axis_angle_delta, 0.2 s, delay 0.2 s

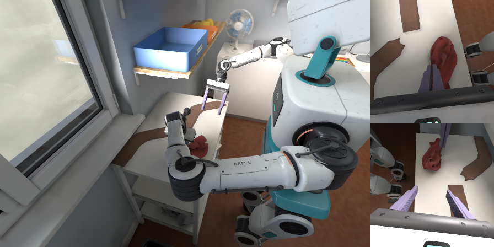R 411 -257 900, 10 57 -82, 99 -17 0, 90. L 477 -6 857, -1 -40 -92, -100 3 0, 4. Base. Camera 254 578 1545, 27 -70 -66, -94 -34 -2

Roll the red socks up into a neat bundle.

right position: 0.0 0.0 0.0
left position: -0.8 4.6 2.3; rotation: -1.00 0.05 0.00 7.7; gripper: 6.7
base: 0.0 0.0 0.0
